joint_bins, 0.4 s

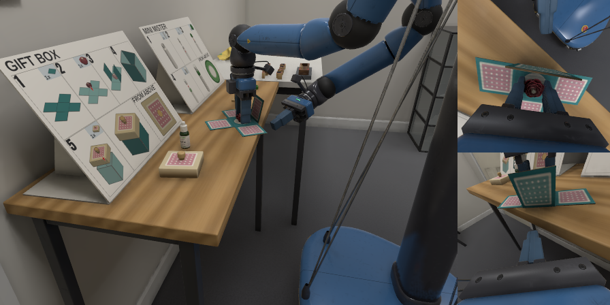R joints 9 -21 75 91 -49 61, 364 -91 -24, 65 66 -38, 71 -70 0, 0. L joints -34 17 70 0 -87 64, 458 -38 15, 0 0 -100, -50 87 0, 37. Torso joints 765. Base. Camera 276 847 354, 22 -86 -45, -97 -24 -2

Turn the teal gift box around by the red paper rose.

128 128 128 128 128 128 0 128 128 130 128 126 128 85 128 128 128 128
